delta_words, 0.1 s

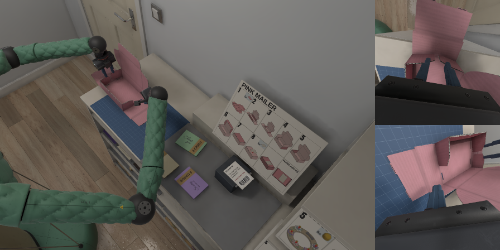R -215 1170 935, -40 79 47, -51 -62 60, 0. L -443 1184 1153, 4 100 4, 76 -6 65, 35. Base. Camera 1253, 0 83 56, 100 0 0

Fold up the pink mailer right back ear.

R right 48 down 20 away 24 tipaway 3 tipleft 3 open 1 L left 1 down 6 near 1 tipaway 0 open 1
